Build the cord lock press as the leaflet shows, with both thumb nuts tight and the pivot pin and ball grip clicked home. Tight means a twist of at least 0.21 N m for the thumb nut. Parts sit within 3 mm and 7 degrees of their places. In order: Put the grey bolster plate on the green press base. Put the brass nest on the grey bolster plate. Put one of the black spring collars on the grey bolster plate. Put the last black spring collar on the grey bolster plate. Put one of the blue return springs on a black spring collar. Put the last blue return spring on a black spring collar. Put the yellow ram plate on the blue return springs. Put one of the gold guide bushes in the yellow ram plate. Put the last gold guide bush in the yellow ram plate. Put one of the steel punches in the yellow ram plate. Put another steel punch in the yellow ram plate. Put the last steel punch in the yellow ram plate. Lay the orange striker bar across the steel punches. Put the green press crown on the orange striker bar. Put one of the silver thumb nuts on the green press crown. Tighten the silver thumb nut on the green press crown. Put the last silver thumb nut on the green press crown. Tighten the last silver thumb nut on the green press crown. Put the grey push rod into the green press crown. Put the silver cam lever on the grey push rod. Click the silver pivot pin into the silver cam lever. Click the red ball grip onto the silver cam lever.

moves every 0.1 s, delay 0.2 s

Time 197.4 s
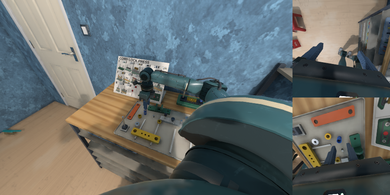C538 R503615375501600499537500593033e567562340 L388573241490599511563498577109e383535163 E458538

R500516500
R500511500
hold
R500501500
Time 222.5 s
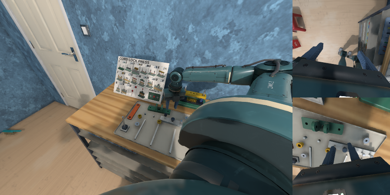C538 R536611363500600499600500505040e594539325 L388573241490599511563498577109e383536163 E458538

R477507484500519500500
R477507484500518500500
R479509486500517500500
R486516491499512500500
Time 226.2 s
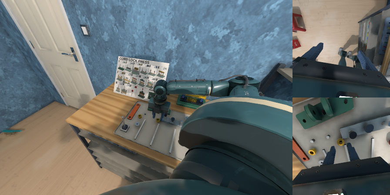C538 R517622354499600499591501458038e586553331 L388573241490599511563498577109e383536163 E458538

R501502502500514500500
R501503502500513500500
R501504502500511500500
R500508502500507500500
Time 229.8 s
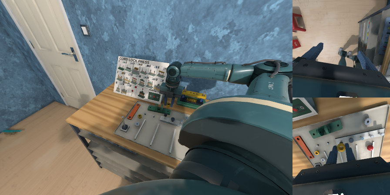C538 R535602363499600499595501470025e596535324 L388573241490599511563498577109e383536163 E458538

R527492512500481500500
R528492513500481500500
R528493513500481500500
R527493512500481500500
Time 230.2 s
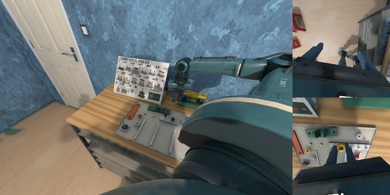C538 R546599368499600499600501494025e598531320 L388573241490599511563498577109e383536163 E458538

R527492512500480500500
R528491513500481500500
R528491512500481499500
R527491511501481499500
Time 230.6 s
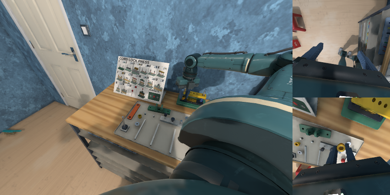C538 R560596375500600498597501525025e600526317 L388573241490599511563498577109e383536163 E458538

R526491511501481500500
R527491512500481500500
R528492512500481500500
R527493511500481500500
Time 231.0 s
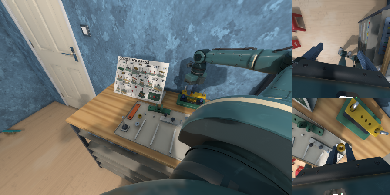C538 R572592380500600499586500550025e601525315 L388573241490599511563498577109e383536163 E458538

R526493511500481499500
R526493512500480499500
R525493513500480500500
R526494513500481500500
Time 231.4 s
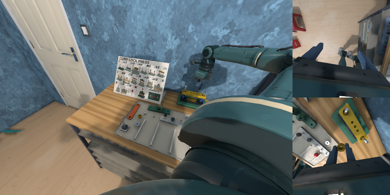C538 R584589386501600499569500573025e601525315 L388573241490599511563498577109e383536163 E458538

R527495514501483499500
R526497516501485499500
R524499516500487500500
R519502513500489500500
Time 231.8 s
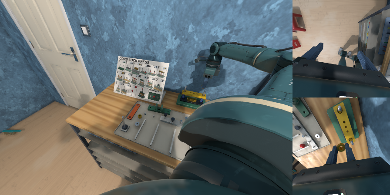C538 R594587392501600499551500586025e600527317 L388573241490599511563498577109e383536163 E458538

R514504509500493499500
R509506506500496499500
R504509503500498500500
R502511502
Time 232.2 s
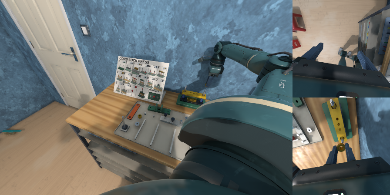C538 R601588397501600499538500592025e597533322 L388573241490599511563498577109e383536163 E458538

R501512501501499500500
R500513500
R500513500
R500512500
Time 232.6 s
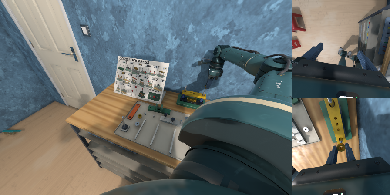C538 R602593398501600500537500593025e597534322 L388573241490599511563498577109e383535163 E458538

R500511500
R500508500
hold
R500501500
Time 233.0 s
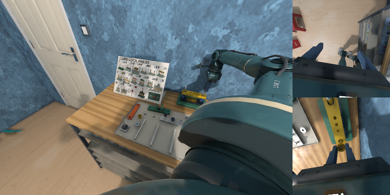C538 R602598398501600500537500593025e597535323 L388573241490599511563498577109e383535163 E458538

R500500500
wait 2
R499501500499500500500
R499503499
R499504500
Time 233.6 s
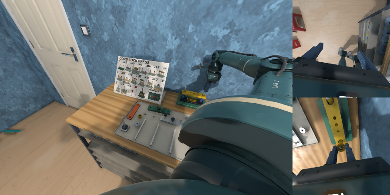C538 R602598398501600499537500593025e596535323 L388573241490599511563498577109e383536163 E458538

R500504500
R500504500
R500503500
R500502500
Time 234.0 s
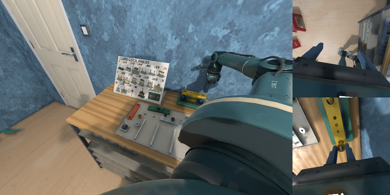C538 R602600398501600499537501593025e596536323 L388573241490599511563498577109e383536163 E458538

hold
hold
hold
R500503500
R500507500
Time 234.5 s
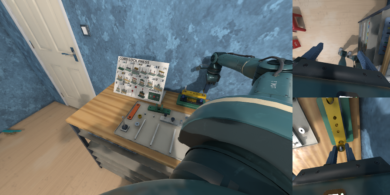C538 R602600398501600499537501593025e596536323 L388573241490599511563498577109e383535163 E458538

R500510500
R500511500
R500511500
R500511500
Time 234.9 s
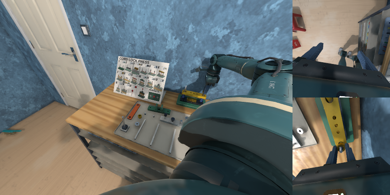C538 R602604398501600499537501593025e596536324 L388573241490599511563498577109e383535163 E458538

R500509500
R500507500
hold
hold
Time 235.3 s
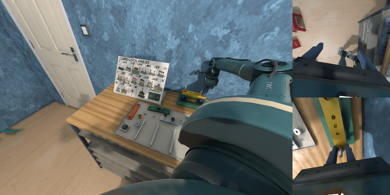C538 R602608398501600499537501593025e595538324 L388573241490599511563498577109e383535163 E458538

hold
R500500500500500500515
hold
hold
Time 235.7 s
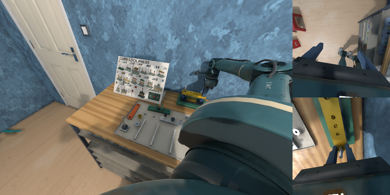C538 R602608398501600499537501593029e595538324 L388573241490599511563498577109e383535163 E458538

hold
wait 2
R496497501
R491494503
R485491506
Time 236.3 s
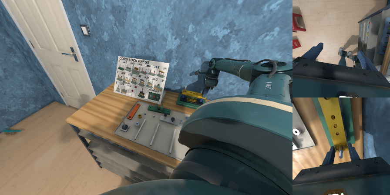C538 R602608398501600499537501593040e595538324 L388573241490599511563498577109e383535163 E458538

R480490506
R475491500
R472493492
R467495484
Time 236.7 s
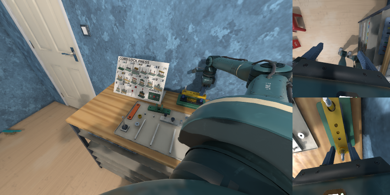C538 R596605399501600499537500593040e594539325 L388573241490599511563498577109e383535163 E458538

R463497478
R460499475
R459500474
R458502479
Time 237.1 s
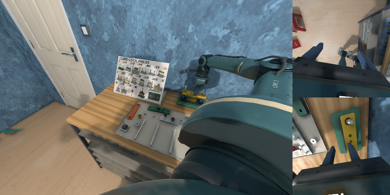C538 R582603394501600499537500593040e597534322 L388573241490599511563498577109e383536163 E458538

R455503484
R454504488
R454504490
R453504490
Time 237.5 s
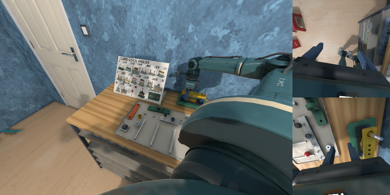C538 R562604384501600499537500593040e597534322 L388573241490599511563498577109e383536163 E458538

R453504490
R453504489
R453504489
R453504489
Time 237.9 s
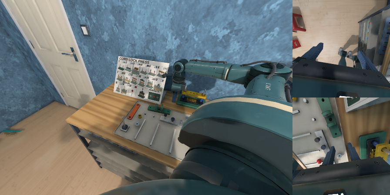C538 R545605380501600499537500593040e593540326 L388573241490599511563498577109e383536163 E458538

R454505488
R454504488
R453504488e470520515
R454504488
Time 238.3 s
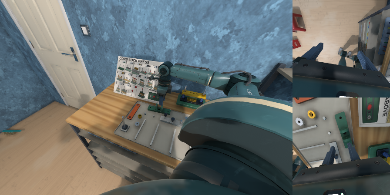C538 R522607375501600499537500593040e581555334 L388573241490599511563498577109e383535163 E458538

R454503488
R459504490
R464505492
R474509494
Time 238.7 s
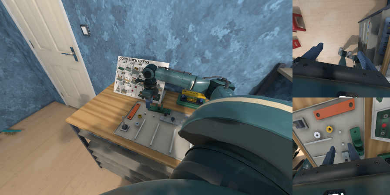C538 R505608370501600499537500593040e570560339 L388573241490599511563498577109e383535163 E458538

R483513496
R492519498
R497522499
R499520499
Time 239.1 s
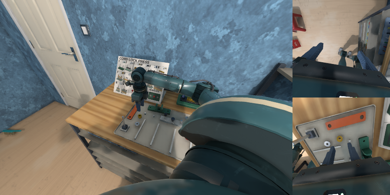C538 R493612368501600499537501593040e560566341 L388573241490599511563498577109e383535163 E458538

R499518499
R500515500
R500514500
R500514500
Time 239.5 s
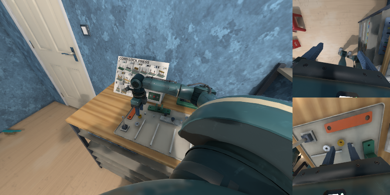C538 R493620367501600499537500593040e560568340 L388573241490599511563498577109e383535163 E458538

R500514500
R501511500
R501508500
R500504500
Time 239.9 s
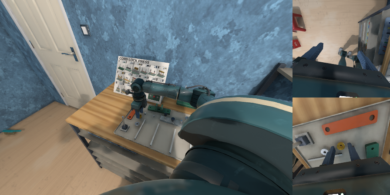C538 R493627367501600499537501593040e559571339 L388573241490599511563498577109e383535163 E458538

hold
R500500500
hold
R500500500500500500460
hold
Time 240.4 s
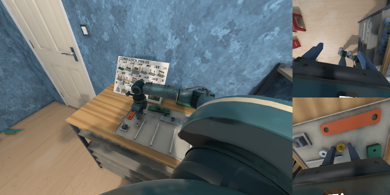C538 R493628367501600499537501593040e559571339 L388573241490599511563498577109e383535163 E458538

hold
hold
hold
hold
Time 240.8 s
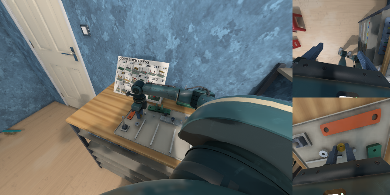C538 R493628367501600499537500593025e559571339 L388573241490599511563498577109e383535163 E458538

R500495501
R499490501
R499484500
R500479499
R501472499
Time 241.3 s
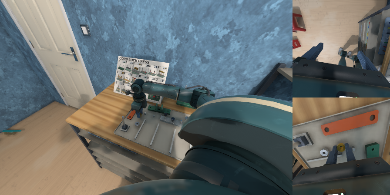C538 R492626367501600499537501593025e559570339 L388573241490599511563498577109e383535163 E458538

R501468500
R504466502
R510467505
R521474510
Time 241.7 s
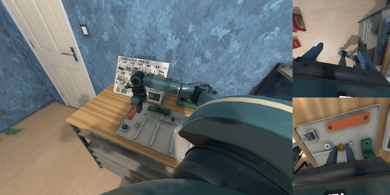C538 R493613367501600499537500593025e560567340 L388573241490599511563498577109e383535163 E458538

R531481515
R537487518
R539487519
R540486519
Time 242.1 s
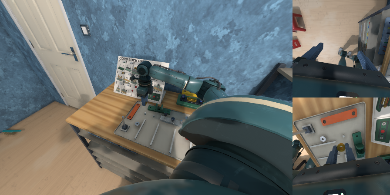C538 R503603372501600499537501593025e566561340 L388573241490599511563498577109e383535163 E458538

R539485519
R540485519
R540486520
R540486519
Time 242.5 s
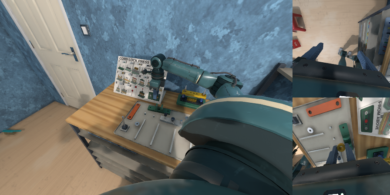C538 R522597381501600499537501593025e578553336 L388573241490599511563498577109e383535163 E458538

R540486519
R540486518
R540486518
R539486518
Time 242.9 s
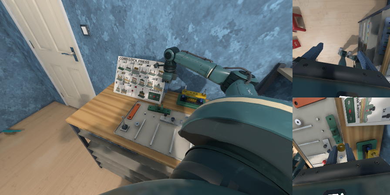C538 R536591388501600499537501593025e583549334 L388573241490599511563498577109e383535163 E458538

R539487519
R538491520
R537494521
R535498522
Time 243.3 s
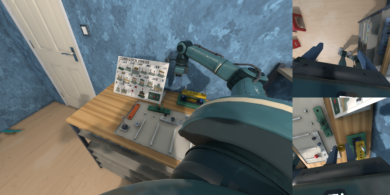C538 R553586396501600499537501593025e587545332 L388573241490599511563498577109e383535163 E458538

R531502521
R526503519
R521503515
R514504510501500499500
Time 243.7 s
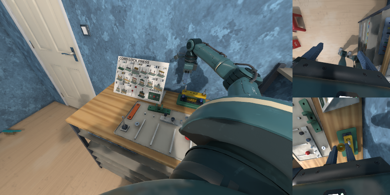C538 R568586406500600499537501593025e583547334 L388573241490599511563498577109e383535163 E458538

R508507506
R504510504
R502512502
R501512501e502499499
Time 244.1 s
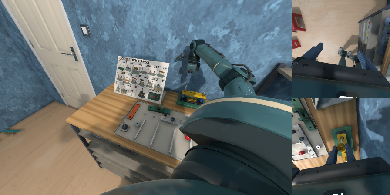C538 R573588409501600499537500593025e581547336 L388573241490599511563498577109e383535163 E458538

R500512500
R500512500
R499513500
R499511501
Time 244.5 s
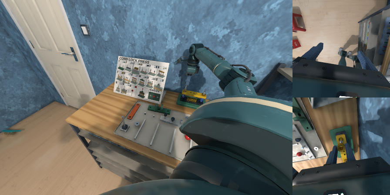C538 R573594409501600499537500593025e582548335 L388573241490599511563498577109e383535163 E458538

R499509501
hold
hold
hold
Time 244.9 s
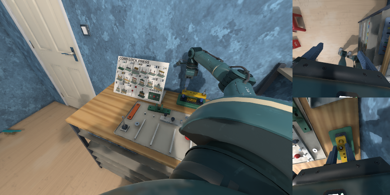C538 R573597409501600499537500593025e582548335 L388573241490599511563498577109e383535163 E458538

R500501500
R500503500
R500504500
R500504500
R500504500
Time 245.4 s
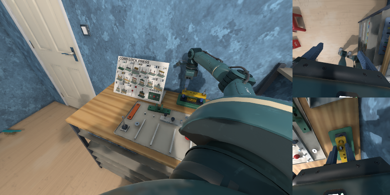C538 R573598409501600499537500593025e581549335 L388573241490599511563498577109e383535163 E458538

R500503500
hold
hold
R500500500
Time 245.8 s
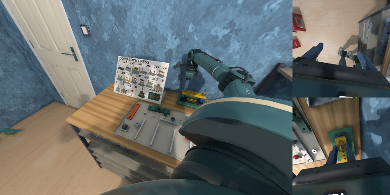C538 R573600409501600499537500593025e581549335 L388573241490599511563498577109e383535163 E458538

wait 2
R500503500
R501507500
R501510500
R500511500
R500512500
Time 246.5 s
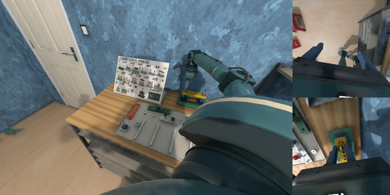C538 R573601409501600499537500593025e582549335 L388573241490599511563498577109e383535163 E458538

R499511500
R499509500
R499506500
R500503500
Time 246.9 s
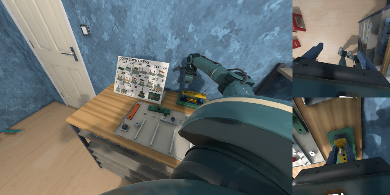C538 R573606409501600499537500593025e581551335 L388573241490599511563498577109e383535163 E458538

hold
hold
hold
R500500500500500500515
hold
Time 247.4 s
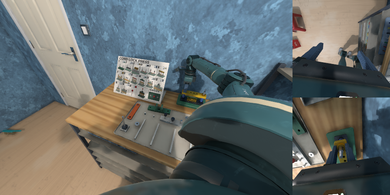C538 R573608409501600499537500593025e581551335 L388573241490599511563498577109e383535163 E458538

hold
hold
hold
hold
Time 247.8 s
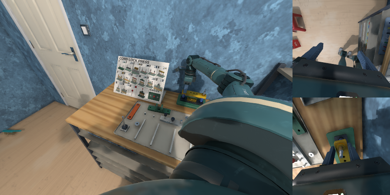C538 R573608409501600499537500593040e581551335 L388573241490599511563498577109e383535163 E458538

R504497498
R509495496
R515492493
R516491490
R511492484
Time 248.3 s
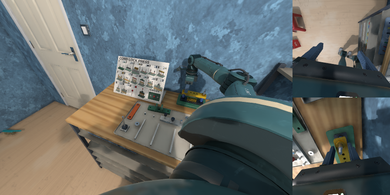C538 R575606408501600499537500593040e583550334 L388573241490599511563498577109e383535163 E458538

R503494477
R492497468
R484499462500500501488
R481501458
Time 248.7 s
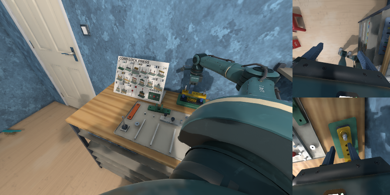C538 R578603400502600500537500593040e591543328 L388573241490599511563498577109e383535163 E458538

R480501457
R479503457
R478505458
R478506459
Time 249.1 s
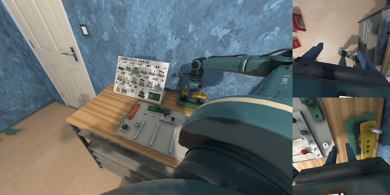C538 R570604383501600500537499593028e599528319 L388573241490599511563498577109e383535163 E458538

R478506459499500500500
R480505461
R481505464
R485506470
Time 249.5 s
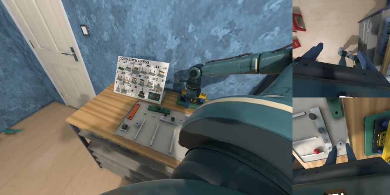C538 R560606363501600500537500593028e601518312 L388573241490599511563498577109e383535163 E458538

R488508476
R492512485
R496515493
R499517497
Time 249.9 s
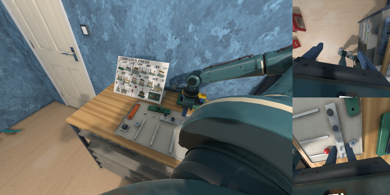C538 R555609354501600500537500593028e601516311 L388573241490599511563498577109e383535163 E458538

R500517499
R499515500
R499513500
R500512500
